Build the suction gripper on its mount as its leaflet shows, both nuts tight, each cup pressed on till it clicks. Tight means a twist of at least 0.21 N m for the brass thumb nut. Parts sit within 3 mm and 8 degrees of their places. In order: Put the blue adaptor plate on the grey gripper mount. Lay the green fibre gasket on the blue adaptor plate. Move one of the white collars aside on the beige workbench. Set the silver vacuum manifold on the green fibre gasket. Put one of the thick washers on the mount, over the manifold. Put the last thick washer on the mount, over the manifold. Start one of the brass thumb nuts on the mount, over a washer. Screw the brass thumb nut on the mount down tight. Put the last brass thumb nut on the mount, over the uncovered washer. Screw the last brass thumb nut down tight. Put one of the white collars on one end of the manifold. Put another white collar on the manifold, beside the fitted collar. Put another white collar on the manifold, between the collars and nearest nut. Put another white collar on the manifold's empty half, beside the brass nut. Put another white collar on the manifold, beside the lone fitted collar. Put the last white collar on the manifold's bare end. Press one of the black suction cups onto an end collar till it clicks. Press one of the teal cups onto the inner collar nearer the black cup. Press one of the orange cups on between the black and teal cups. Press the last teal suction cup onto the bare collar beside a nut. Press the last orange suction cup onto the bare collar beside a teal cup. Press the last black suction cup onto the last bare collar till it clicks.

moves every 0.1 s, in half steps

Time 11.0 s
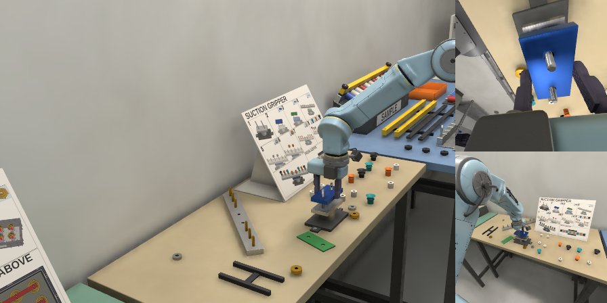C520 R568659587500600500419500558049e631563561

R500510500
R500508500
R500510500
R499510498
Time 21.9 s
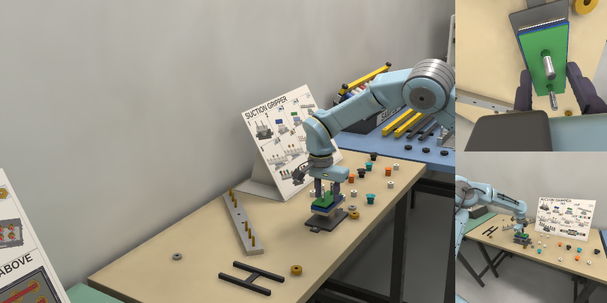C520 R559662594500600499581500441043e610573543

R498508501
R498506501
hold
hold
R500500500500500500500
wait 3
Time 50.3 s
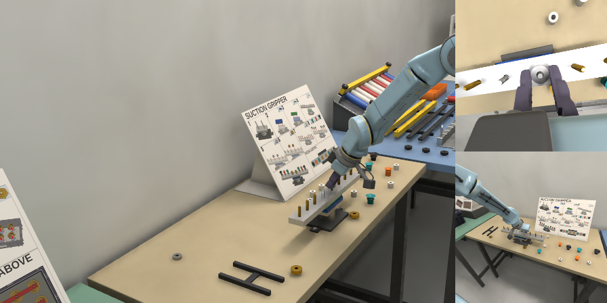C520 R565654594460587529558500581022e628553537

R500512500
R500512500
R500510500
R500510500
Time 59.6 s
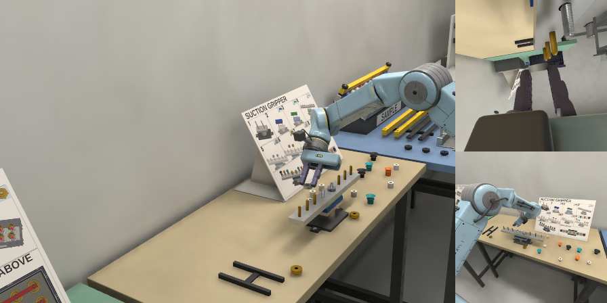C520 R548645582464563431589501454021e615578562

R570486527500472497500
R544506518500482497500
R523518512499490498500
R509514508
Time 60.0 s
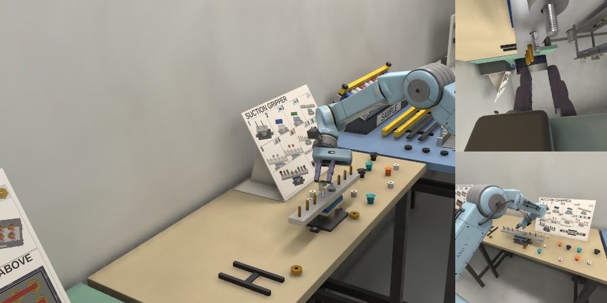C520 R556646585473563427594500465021e619579567

hold
hold
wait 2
R500502500
R502506499
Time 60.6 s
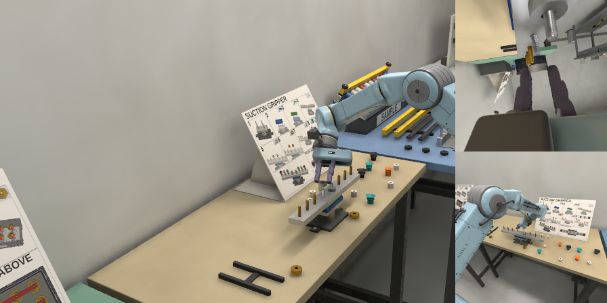C520 R556646586473563427594500465021e619579568

R500510497500502500500
R500510497
R499510498
R500512500501500502500
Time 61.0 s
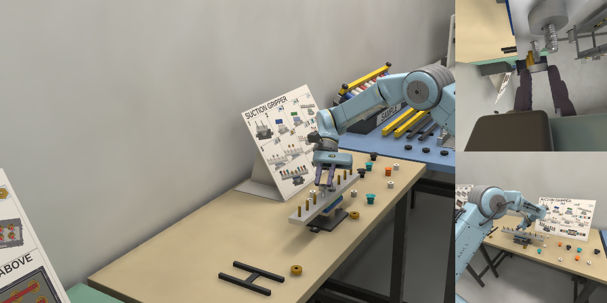C520 R556649585472563427593500464021e619579568

R500512500
R502510499
R502510499
R500510500
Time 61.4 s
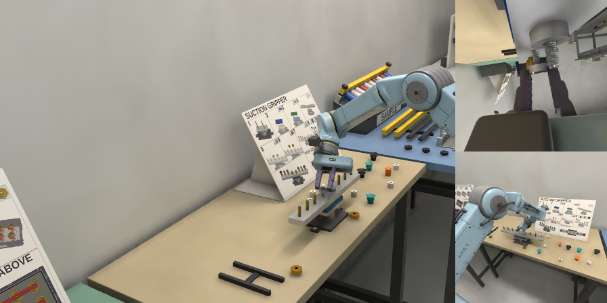C520 R557651585472563428593501464021e618580568

R501510502
R500510500
R500510500
R500510500
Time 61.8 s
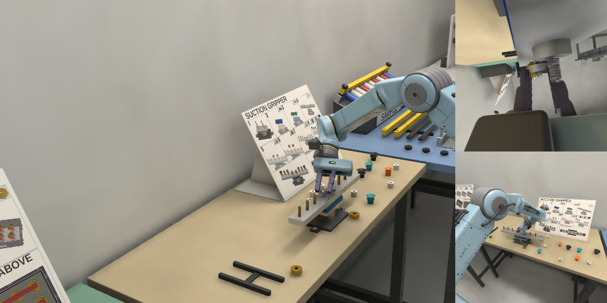C520 R557653585472563428593501464021e618581568

R500510500
R502510499
R502508499
R500504500
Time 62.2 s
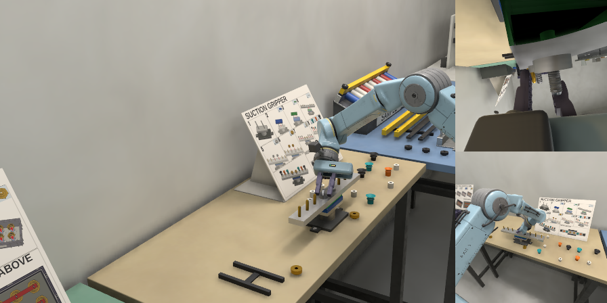C520 R557655585472563428593501464021e618582569

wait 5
R499502498
hold
hold
R500502500500500500514
R500502500500500500509
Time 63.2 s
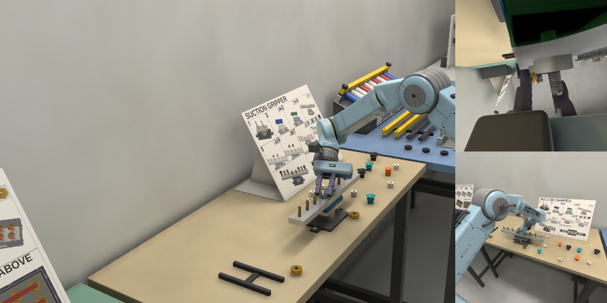C520 R557655585472563428593501464024e617582569

hold
hold
hold
hold
R497498500
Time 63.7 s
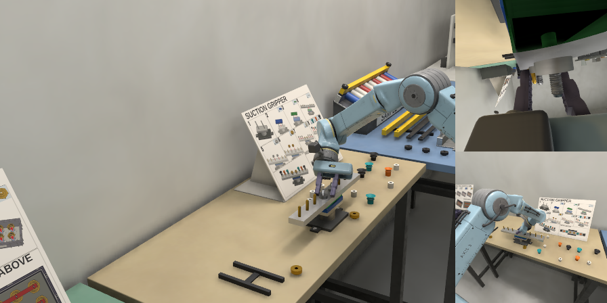C520 R557656585472563428593501464030e617582569

R497484500
R500468500
R499456493503488500500
R496452483507472499507
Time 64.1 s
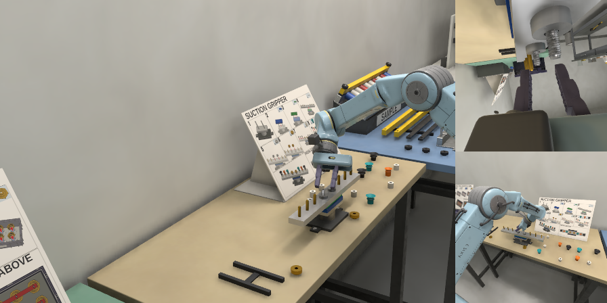C520 R556648584477564427596501470031e618580568

R492464465513452497500
R494486453519436497500
R495500447520426499500
R495502447520424502500
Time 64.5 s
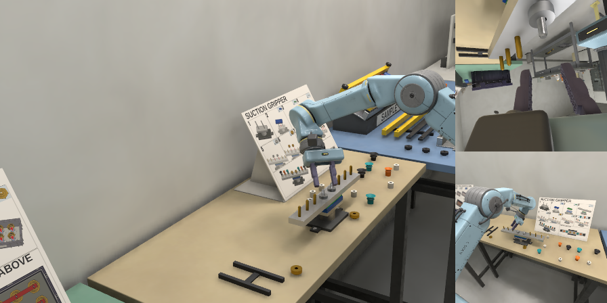C520 R555645574512574434598501519037e613581563

R490502448521424506500
R489504449521424509500
R490502451519426510500
R489500452516426513500
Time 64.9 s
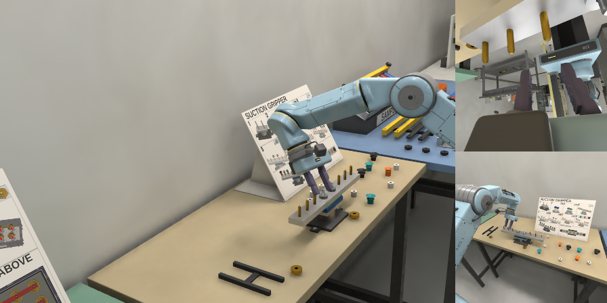C520 R553645564535583456577501564037e606580553

R486500452514426517500
R487502453513426518500
R487500453511424519500
R484500453507426520500
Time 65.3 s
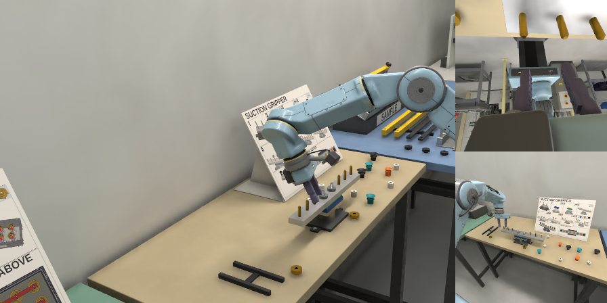C520 R550646553539592490523501597037e605574542

R481500453504428520500
R481502453501428520500
R480504451497426521500
R480508449494426521500
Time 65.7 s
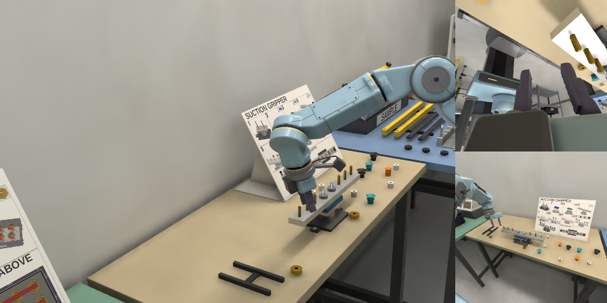C520 R545646542524597507467501594037e608567535

R480512449491428521500
R481518446490426519500
R482528447487428516500
R481538446483430514500
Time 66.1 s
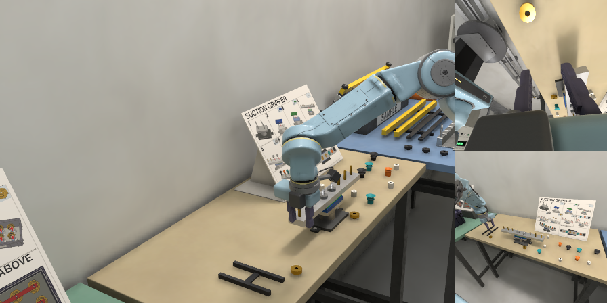C520 R541652530506600507421501562037e611565535

R483556452483440511500
R488570461486452509500
R492570475491470505500
R499552493
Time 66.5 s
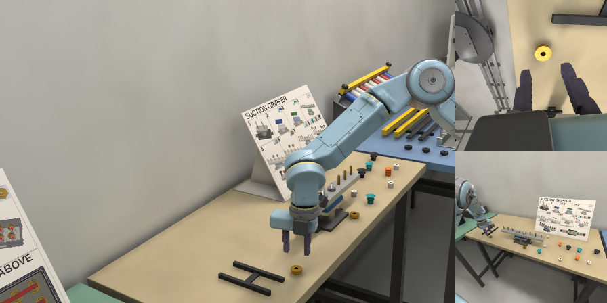C520 R539664523500600500406500535037e607570539

R503530500
R501512502500500500500
hold
R500500500
hold
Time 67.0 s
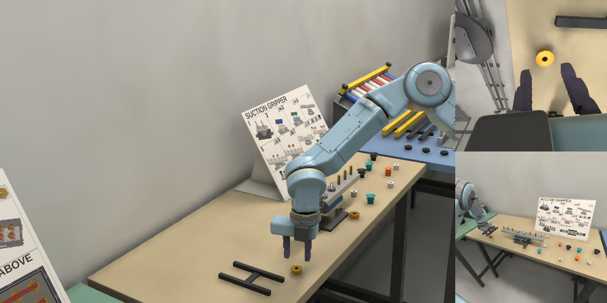C520 R539668523500600500406500535037e605572539

R498510501
R495524504
R495532504
R497530503
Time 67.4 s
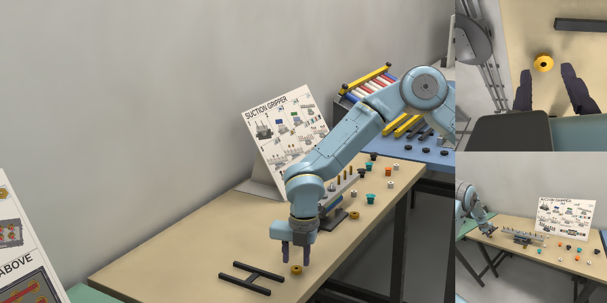C520 R538672523500600500406500535037e603575540

R498528501
R500526500500500500493
R497518500
R496508501
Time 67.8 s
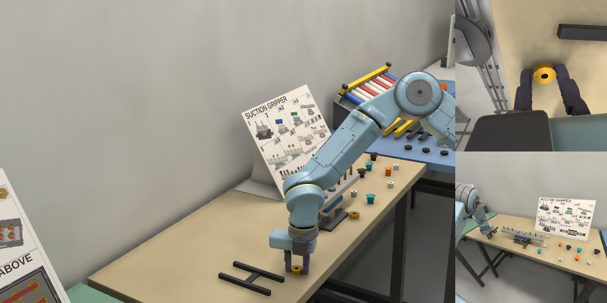C520 R538677524500600500406500535030e601577540

R496502501
hold
hold
R498500501500500500470
hold
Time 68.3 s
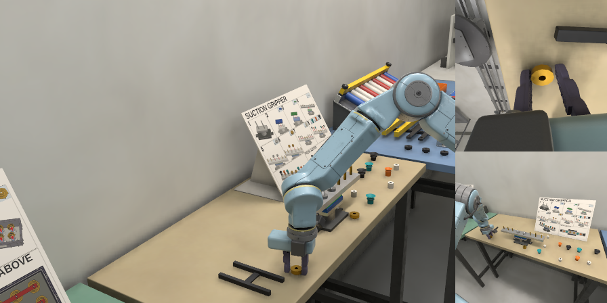C520 R537678524500600500406500535030e601578540

R500500500
hold
hold
hold
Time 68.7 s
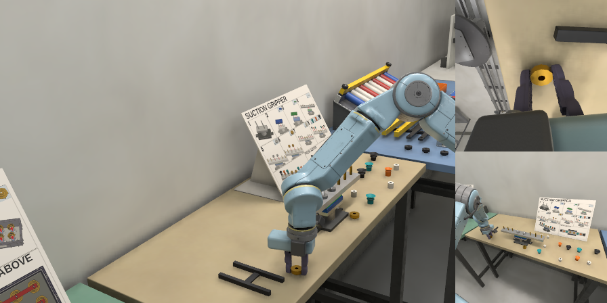C520 R537678524500600500406500535026e601578540

hold
hold
hold
hold
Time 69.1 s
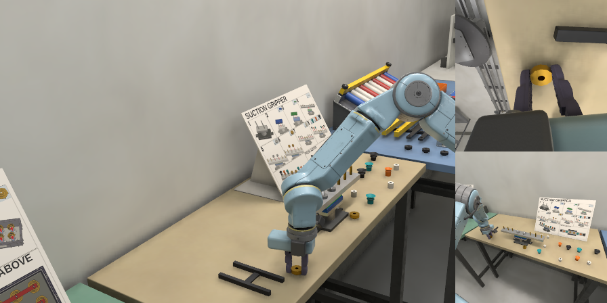C520 R537678524500600500406500535025e601578540

R502484506500498500500
R506466513500492500500
R514454535500480500500
R521450556500468500500
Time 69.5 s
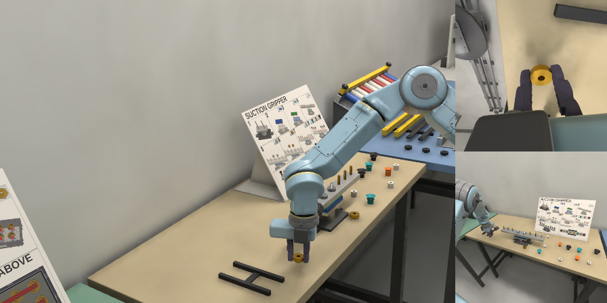C520 R539672527500600500404500528025e605574542

R525444570500460500500
R528438573500456500500
R527436576500454500500
R530436579500454500500
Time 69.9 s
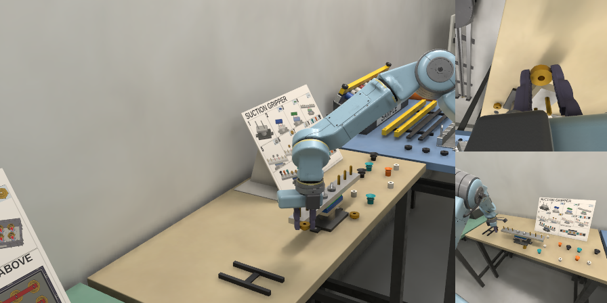C520 R545657546499600500400499491025e616568551

R530438579499454498500
R530440579499454498500
R530440579500454500500
R531440578500454500500e547490531
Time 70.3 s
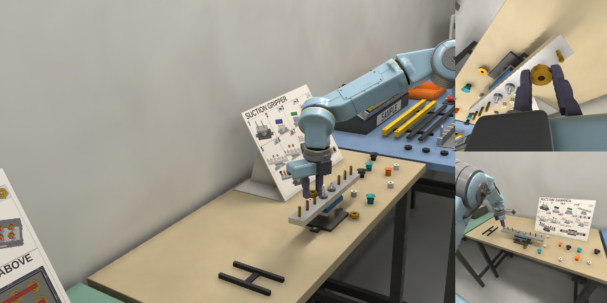C520 R552643563499600500410499457025e628564557

R530442576502454499500
R529450578502454499500
R523470562500462500500
R516494544500474500500
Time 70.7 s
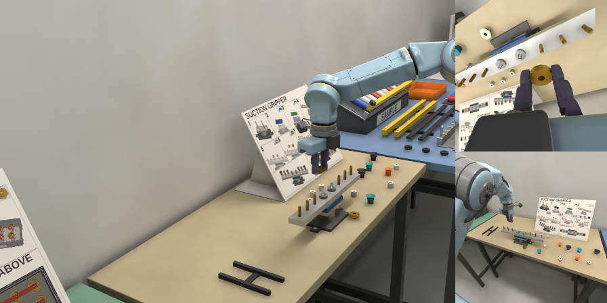C520 R558634578499600500427500432025e635563563

R511504535500480500500
R513504534499480498500e511514525
R514506535499480498500e521534553
R510526531500482500500e520544561
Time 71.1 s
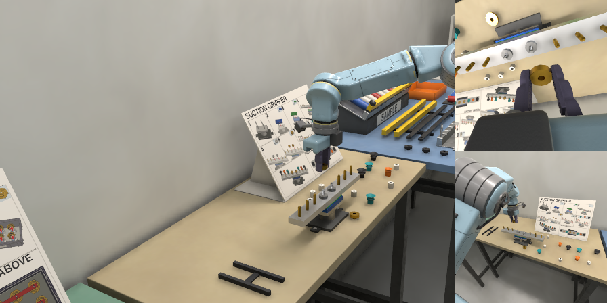C520 R561636585500600499438500422025e639567570

R509556526501486502500e510540546
R503562513e500530528
R501548504500498500500e496520517
R500526500
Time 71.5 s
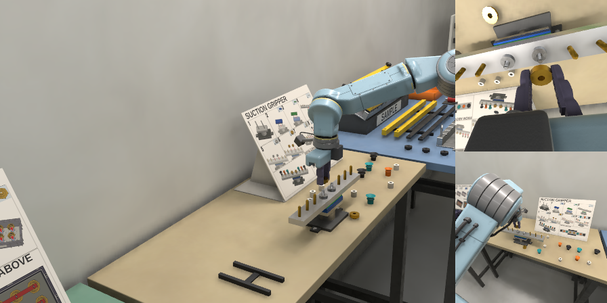C520 R561647588500600500442500419025e639574577

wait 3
R500500500
hold
R500502500
R502506499
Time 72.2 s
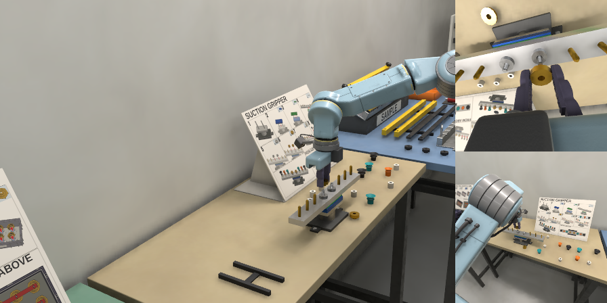C520 R561648588500600500442500419025e639575578

R502510499
R502512499
R499512498
R499510498
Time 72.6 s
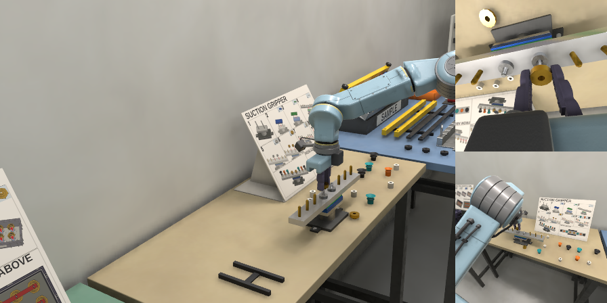C520 R561651587500600500442500419025e639575578

R499510498
R500510500
R500512500
R500512500
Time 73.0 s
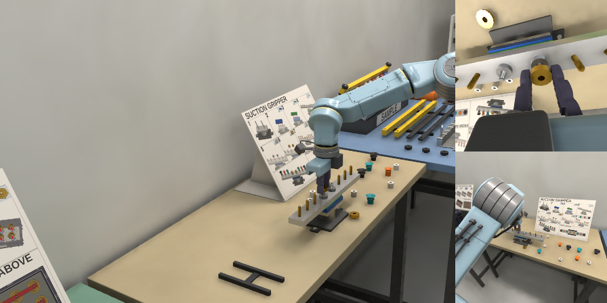C520 R561653587500600500442500419025e639576579

R500510500
hold
hold
R503504497500540500500
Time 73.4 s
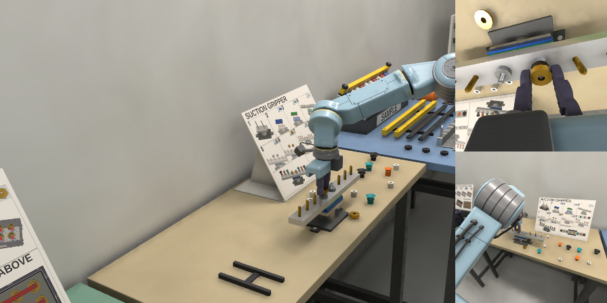C520 R561654587500600500442500419025e638577579

R505504493500582500500e490472469
R505504491500598500500e481460453
R504504489500600500500e482468457
R501504489500604500500e486478468
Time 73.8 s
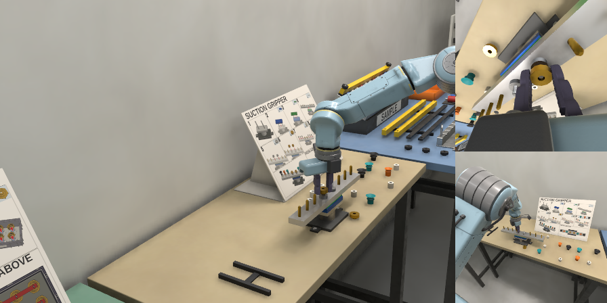C520 R562654586500600500403500474025e636570571

R498504488500602500500
R498504488500602500500
R495504488500602500500
R494504490499604498500
